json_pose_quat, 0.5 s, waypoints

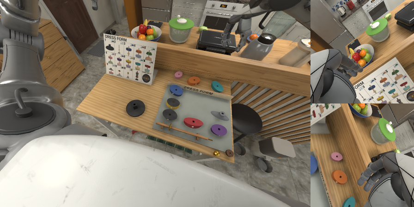R 620 -148 414, -6 -27 -96, 84 50 -20, 44, tips 14 22 134, 26 83 135, 6 81 135, -10 44 71. L 570 362 524, 0 0 -100, -100 0 0, 104, tips 9 10 133, 25 -112 135, 7 -113 135, -11 -113 131. Base. Camera 121 22 658, 49 16 -86, 31 -95 0
{"right": {"position": [0.620, -0.148, 0.414], "rotation": [0.040, 0.481, 0.865, -0.136], "gripper": 0.044, "thumb": [0.014, 0.022, 0.134], "index": [0.026, 0.083, 0.135], "middle": [0.006, 0.081, 0.135], "ring": [-0.010, 0.044, 0.071]}, "left": {"position": [0.570, 0.362, 0.524], "rotation": [0.001, 0.707, -0.707, -0.001], "gripper": 0.104, "thumb": [0.009, 0.010, 0.133], "index": [0.025, -0.112, 0.135], "middle": [0.007, -0.113, 0.135], "ring": [-0.011, -0.113, 0.131]}, "base": [0.000, 0.000, 0.000]}

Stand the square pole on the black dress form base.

{"right": {"position": [0.600, -0.131, 0.378], "rotation": [0.058, 0.320, 0.925, -0.196], "gripper": 0.029, "thumb": [0.014, 0.024, 0.134], "index": [0.026, 0.078, 0.135], "middle": [0.007, 0.078, 0.135], "ring": [-0.011, 0.044, 0.071]}, "left": {"rotation": [0.001, 0.707, -0.707, 0.000]}}
